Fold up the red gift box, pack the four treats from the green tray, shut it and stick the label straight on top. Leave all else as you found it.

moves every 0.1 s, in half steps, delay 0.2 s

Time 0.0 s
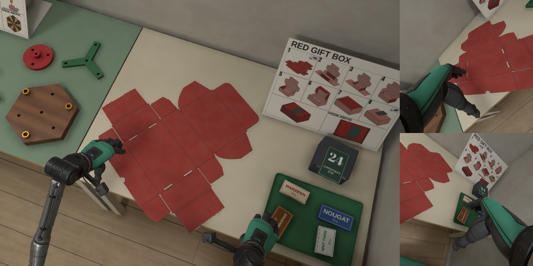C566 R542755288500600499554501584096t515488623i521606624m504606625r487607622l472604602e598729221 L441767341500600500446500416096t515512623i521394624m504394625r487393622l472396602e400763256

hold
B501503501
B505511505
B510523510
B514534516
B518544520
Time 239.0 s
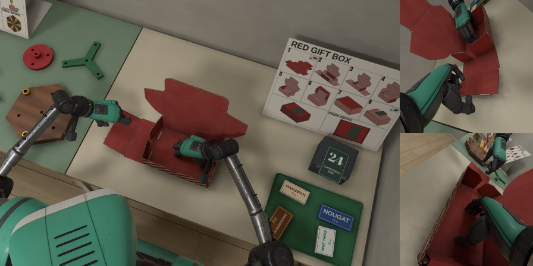C566 R501801358500600501410500544073t515502624i521590625m504589625r488591622l472591608e557766274 L436795387513599510401514496026t516482606i516424608m506456575r490460566l478461559e354773323

L499546504497500493500
L511532498
L519514493
L526502492
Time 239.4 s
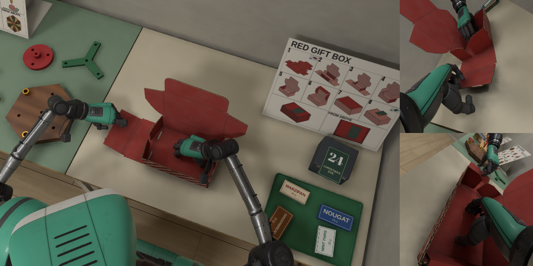C566 R501801358500600501410500544073t515502624i521590625m504589625r488591622l472591608e556766274 L435803387522597506403523496026t516482606i516424608m506456575r490460566l478461559e354776319

L525496494500502502500
L523490496500504502500
L521482496499506504500
L521472494499506504500
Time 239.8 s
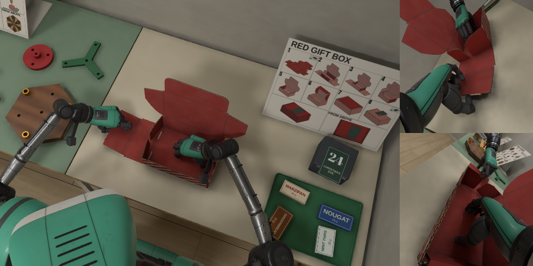C566 R501801358500600501410500544073t515502624i521590625m504589625r488591622l472591608e556766274 L439803385522597506402522497026t516482606i516424608m506456575r490460566l478461559e356777321

L522464492499506504500
L524464488499506504500
L527464484499506506500
L528464479500510510500
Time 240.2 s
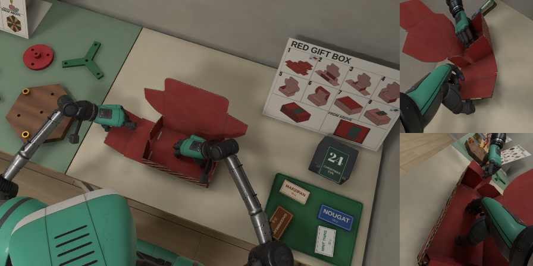C566 R500801358500600501410500544073t515502624i521590625m504589625r488591622l472591608e556766274 L443797383519598505402519501026t516482606i516424608m506456575r490460566l478461559e358775325

L524468478500512512500
L517480485501508508500
hold
hold
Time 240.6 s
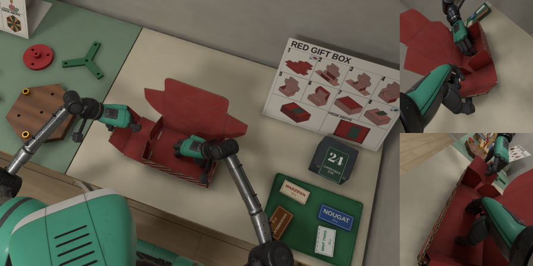C566 R501801358500600501410500544073t515502624i521590625m504589625r488591622l472591608e556766274 L448790379513599505401513508026t516482606i516424608m506456575r490460566l478461559e361773329

hold
Li500505500
hold
Li500505500
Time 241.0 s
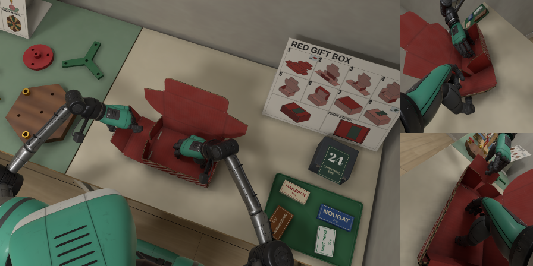C566 R500801358500600501410500544073t515502624i521590625m504589625r488591622l472591608e556766274 L448789378513599505401512508025t516482606i516427608m506456575r490460566l478461559e361773329

Li500505500
Li500505500
Li500505500
Li500505500
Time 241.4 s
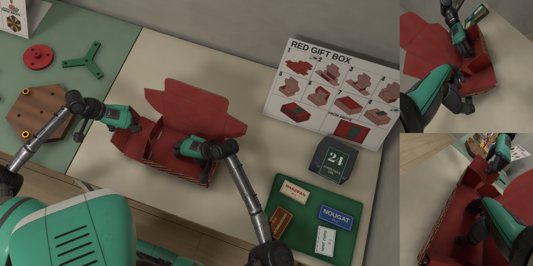C566 R500801358500600501410500544073t515502624i521590625m504589625r488591622l472591608e556766274 L448789378513599505401513508022t516482606i517432608m506456575r490460566l478461559e361773329

Li500505500
Li500505500
Li501505500
Li501505500
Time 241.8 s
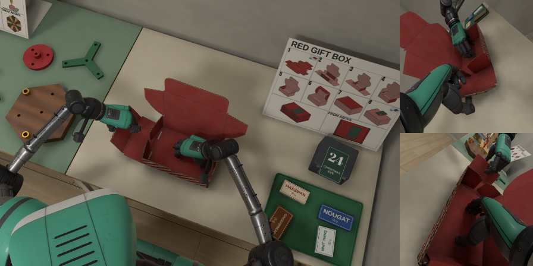C566 R500801358500600501410500544073t515502624i521590625m504589625r488591622l472591608e556766274 L448789378513599505401513508020t516482606i518438608m506456574r490460566l478461559e361773329

Li501505500
Li500505500
Li500505500
Li500505500
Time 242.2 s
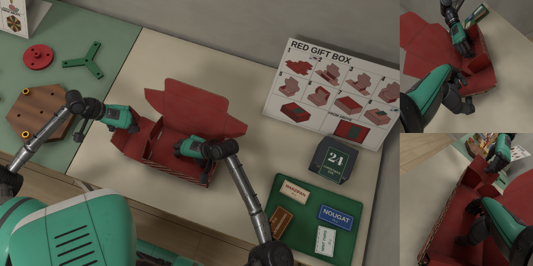C566 R500801358500600501410500544073t515502624i521590625m504589625r488591622l472591608e556766274 L448789378513599505401513508016t516482606i519444608m506456574r490460566l478461559e361773329

Lt500498500i500501499m500500499
Lt501495499i501503497m500500498r500499498l501500499
Lt501491498i501505495m500500497r500500497l501500497
Lt501491498i501506496m500500497r500500497
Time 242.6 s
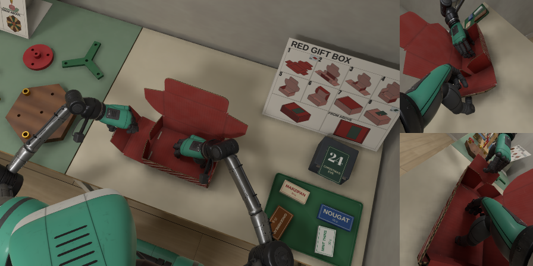C566 R500801358500600501410500544073t515502624i521590625m504589625r488591622l472591608e556766274 L448789378513599505401513508013t516480607i519447607m506456574r490460566l479461559e361773329

Lt501492498i501506497m500500497r500500497
Lt501493498i501506498m500500497r500500497l501499498
Lt501493498i501506499m500500497r500500497l501499498
Lt501492498i501506499m500500497r500500497l500499498
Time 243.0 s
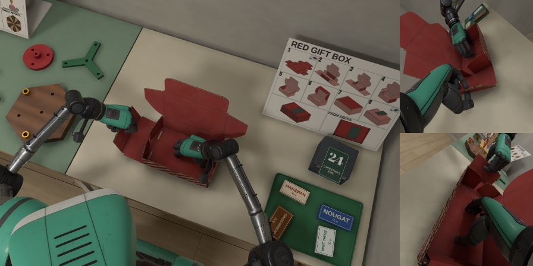C566 R500801358500600501410500544073t515502624i521590625m504589625r488591622l472591608e556766274 L448789378513599505401513508001t517471605i521454603m507457570r490460562l479461556e361773329

Lt501492497i501507497m500500497l500500498
Lm500500497r500499497l500500498
Lm500500497l500499498
Li502508494m500500497l500499498
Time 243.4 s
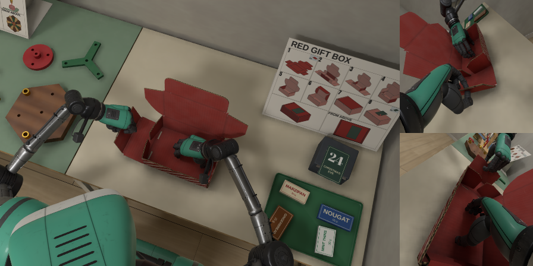C566 R500801358500600501410500544073t515502624i521590625m504589625r488591622l472591608e556766274 L448789378513599505401512508000t517468608i520454606m506455567r490460559l479460553e361773329

hold
Lm500500498r499499499l500499499
hold
hold
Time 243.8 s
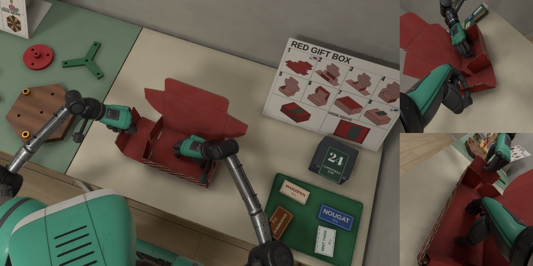C566 R500801358500600501410500545073t515502624i521590625m504589625r488591622l472591608e556766274 L448789378513599505401513509000t517468608i520453606m507455564r490459557l478459551e361773329

L525496498500506514500m500500499r500499499
L546488490501512527500
L557474486505514531500
L555466485505510527500
L556458483504506521500
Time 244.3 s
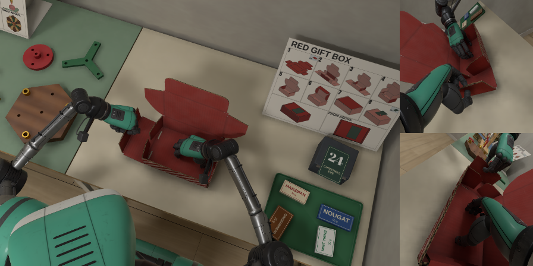C566 R501801358500600501410500545073t515501624i520590625m504588625r488591622l472591608e556766274 L454787376499600506401498515000t517468608i520453607m507455562r490458556l478458551e369771337

L558458482503504519500
L562464481502502514500
L566474481502500511500
L564484481501500506500
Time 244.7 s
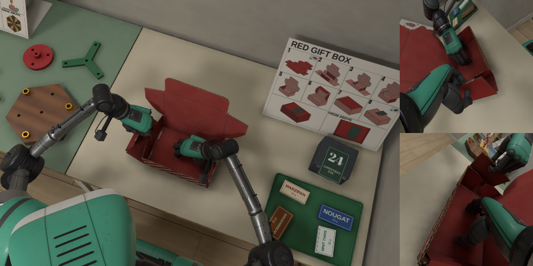C566 R501801358500600501410500545073t515501624i520590625m504588625r488591622l472591608e556766274 L462779372487599509403485519000t517468608i520452608m507455562r490458556l478458551e382766345

L562492481499500504500
L558502484
L547508488t501495495i503510491
L508508503
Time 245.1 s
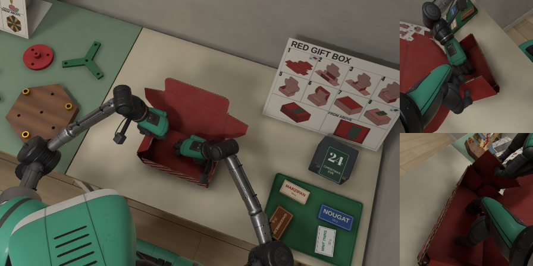C566 R501801358500600501411500545073t515502624i520590625m504589625r488591622l472591608e556766274 L474775368482598510404480519000t517467608i520452608m507455562r490458556l478458551e394764348

L471498517499498496500
L442498528499498494500
L433504533499498494500
L431508533497498491500
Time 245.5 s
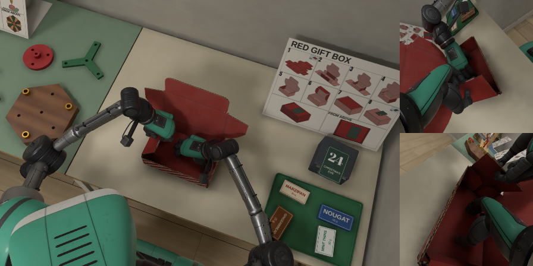C566 R501801358500600501410500545073t515502624i520590625m504589625r488591622l472591608e556766274 L472775369484598510403482519000t517467608i520451607m507455561r490458556l478458551e389765347

L438510528495500491500
L460508519497500493500
hold
Lt499497496
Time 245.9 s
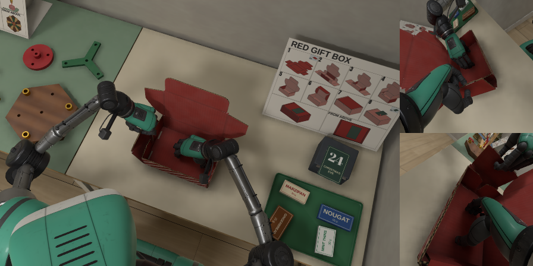C566 R501801358500600501410500545073t515502624i521590625m504589625r488591622l472591608e557766274 L460776373489599508403488519000t518467607i520452606m507455562r490458556l478458551e378766344

hold
Lt500497499i502508495
Lt500499499i500503498
L499496504t501500500i500499500
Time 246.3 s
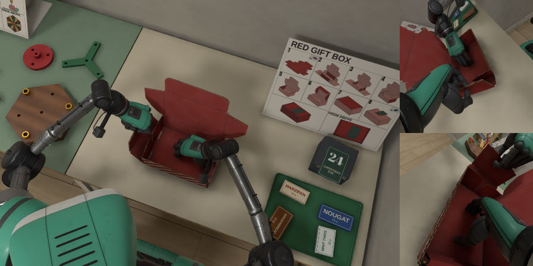C566 R501801358500600501410500545073t515502624i521590625m504589625r488591622l472591608e556766274 L459777374489599508403488519000t517467607i520453606m507455562r490458556l478458551e378766344

L501494504t500501499i500498500
L501490504t500502500i500498501
L499478504t500503500i500498501
L495464503498500500500t500505500i499493501m500501502r500501501l500501501
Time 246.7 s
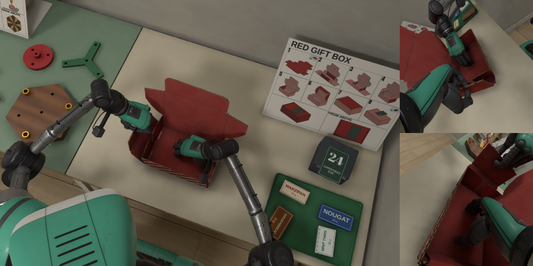C566 R501801358500600501410500544073t515502624i521590625m504589625r488591622l472591608e556766274 L459776374489599508402488519000t518468607i520451606m507455562r490458556l478458551e378766344

L487462506493502495500t499509500i497484500m500501506r500503503l500500503
L476470510487506492500t498512499i497480500r500502506l500501504
L461480513480508486500t498511502i497481500m500500506l501503504
L453486516475510481500t499507500m500500506r500500503l501502505
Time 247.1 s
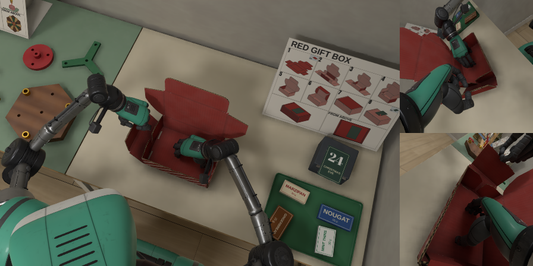C566 R501801358500600501410500545073t515502624i521590625m504589625r488591622l472591608e556766274 L457769374492600506402491520013t517476607i518440607m507456566r490460558l478459553e378763346

L446490517471512479500t500502499m500500505r500500502
L446492517470512476500t501499498m500500504r500500502e472502487
L446496517472512477500t500497499r500500502l500500502e466494488
L446500517474510475500r500500502e470496489
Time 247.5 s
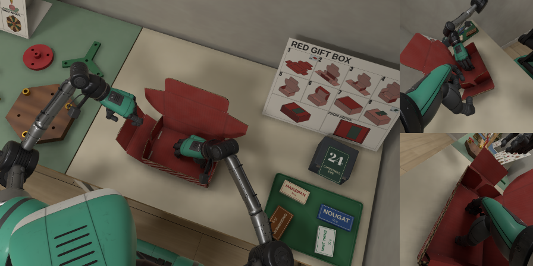C566 R501801358500600501410500545073t515502624i521590625m504589625r488591622l472591608e556766274 L448765376505599488404508528028t516484607i516425607m507456573r490460563l479461558e372764343

L444510519480508474500r500500502
L444524519487504471500
L446540519495500469500
L452556518500494465500
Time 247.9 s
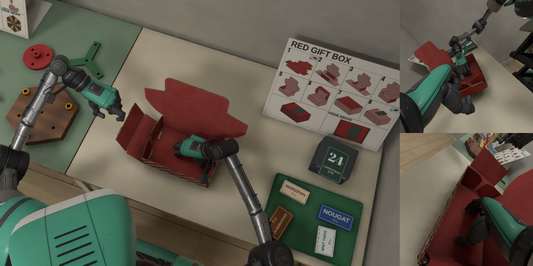C566 R501801358500600501410500545073t515502624i521590625m504589625r488591622l472591608e556766274 L437766379522593472410531531026t516481607i516425607m507456574r490460565l478461560e366766339

L463572514502492464500
L474580508504492466500
L487558504504494478500
hold
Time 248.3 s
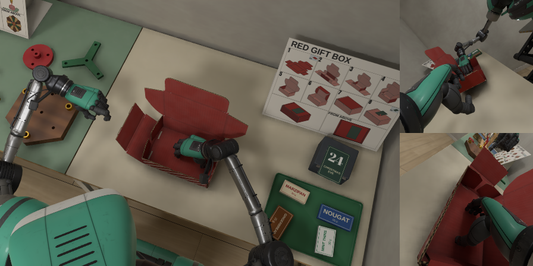C566 R501801358500600501410500545073t515502624i521590625m504589625r488591622l472591608e556766274 L428777381546585474419552527026t516481607i516425607m507456574r490460566l478461560e361774329

hold
hold
hold
hold
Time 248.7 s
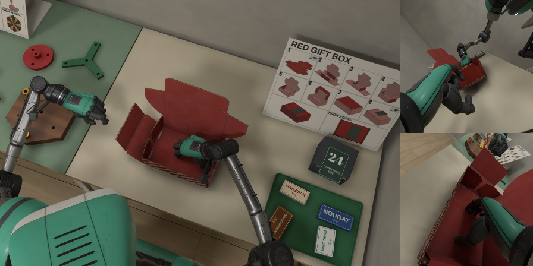C566 R501801358500600501410500545073t515502624i521590625m504589625r488591622l472591608e556766274 L427782381552582476422557527026t516481607i516425607m507456574r490460566l478461560e361775327

Lt501502504i500497506m499500504r500500501
Lt502509513i500487515m499497521r500502512l501502505
Lt501520516i501476516m498476542r498488541l501500525
Lt497527512i503475509m498452544r497459554l497476546
Lt499521505i505484502m499442529r497435542l492441539
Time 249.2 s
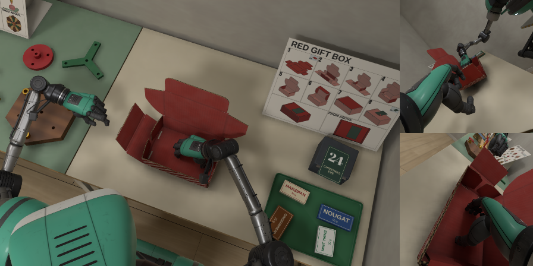C566 R501801358500600501410500545073t515502624i521590625m504589625r488591622l472591608e556766274 L427782381552582476422557527043t518490619i516411622m505453596r490462581l480464567e361775327

Lt499511500i504494500m500459510r499450518l492437518
Lt500504499m500480501r501474501l496460499
Li501500500m500493499r501488498l500486495
Lm500497500l500494497
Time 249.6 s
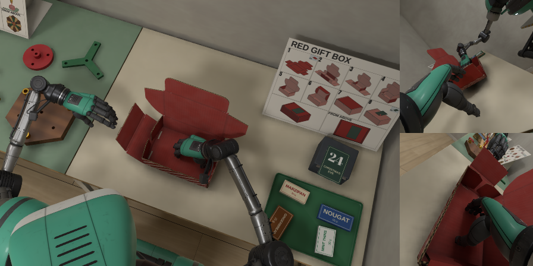C566 R501801358500600501410500545073t515502624i521590625m504589625r488591622l472591608e556766274 L427782381552582476422557527096t516511623i521395624m504396625r487402623l471401605e361775327

Lr500494499
Li500499500
Ll500498499
hold
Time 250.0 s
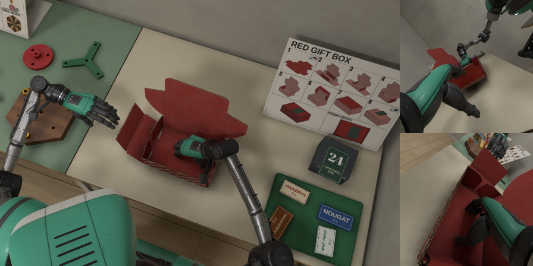C566 R501801358500600501410500545073t515502624i521590625m504589625r488591622l472591608e556766274 L427782381552582476422557527096t515512623i521394624m504393625r488393622l471396603e361775327

hold
hold
L517508497499498496500t500496501i500504501m500505500r500504500l500503502
L534512492501496494500t500490501i500510501m500510500r500510500l501507504
L543514487501496492500t500487501i500513501m500512500r500511500l501509505
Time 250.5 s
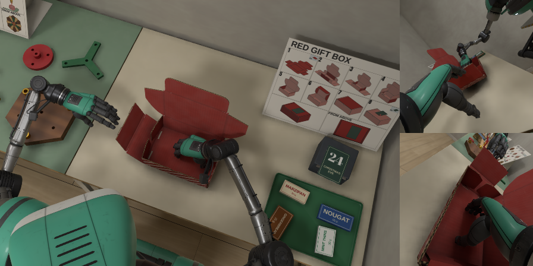C566 R501801358500600501410500544073t515501624i521590625m504589625r488591622l472591608e556766274 L429783381553581476423558526096t515510624i521396625m504396625r488396622l472397603e361776326

L543510487501498492500t500487500i500513500m500512500r500511500l501509504
L545502488501498492500t500488500i500512500m500512500r500511500l500510504
L545496488501498494500t500487500i500512500m500512500r500511500l500512502
L545488488499498496500t500493500i500510500m500512500r500511500l500510501
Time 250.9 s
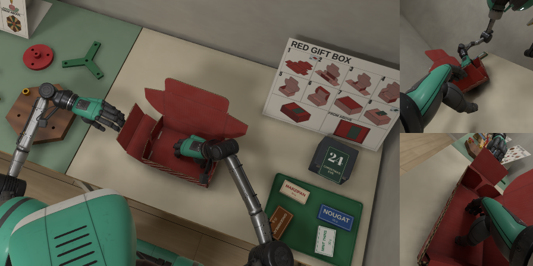C566 R501801358500600501410500544073t515502624i521590625m504589625r488591622l472591608e556766274 L437784378557579478425561526070t515496624i521411625m504410625r488408622l473409609e364780324

L543484487499498496500t500495500i500505500m500505500r500505500l500502499
L543484485501498496500t500496500i500503500m500505500r500505500l500502499
L545486486m500502500r500504500
L547490486i500502500
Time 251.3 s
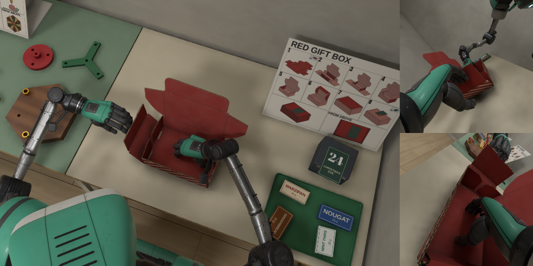C566 R501801358500600501410500544073t515502624i521590625m504589625r488591622l472591608e556766274 L446781375560577479427564525052t515487624i521420625m504420625r488418622l473417609e366782323

L547494486t500492499i500506499m500503499e510504502
L547500484t500499500i501500500m500500499
L546504484i500498500m500499500
L545512486
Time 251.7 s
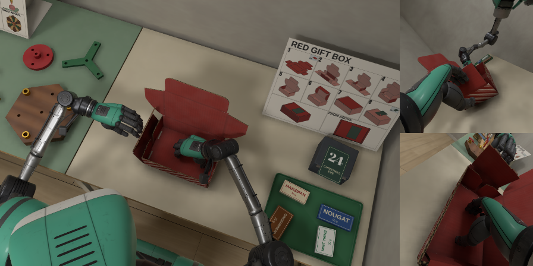C566 R501801358500600501410500544073t515502624i521590625m504589625r488591622l472591608e556766274 L455779371560577479427564525042t515481624i521425625m504423625r488421622l473419609e369783324

L545520486i500497500
L543526487
L539528489499500504500i500500501
L532528493498502510500m500501500
